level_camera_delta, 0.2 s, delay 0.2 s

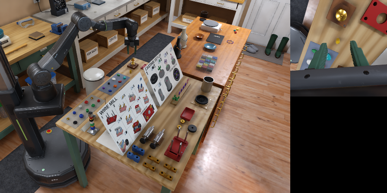R -62 899 1513, 0 100 0, 100 0 4, 44. Base. Camera 1064, 3 67 74, 100 -5 0

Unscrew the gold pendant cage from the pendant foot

R510534539501520500500 B500500500
